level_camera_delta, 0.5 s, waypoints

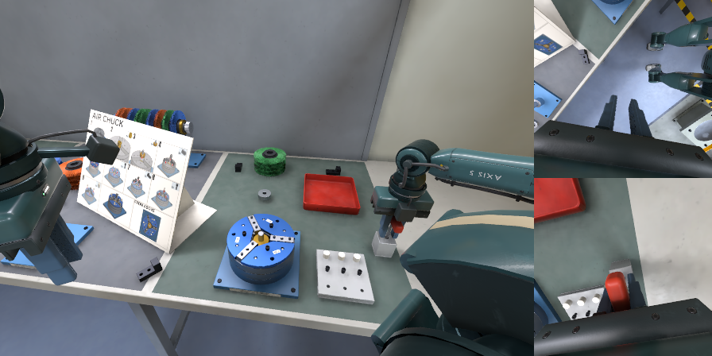R 298 447 417, 1 100 0, 99 -1 -14, 17. L -248 257 188, 0 100 0, 37 0 -93, 22. Base. Head -37 34. Camera 516, 0 57 82, 100 0 0

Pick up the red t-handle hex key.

R500441498500500500483 L500501500 B500500500 E502500
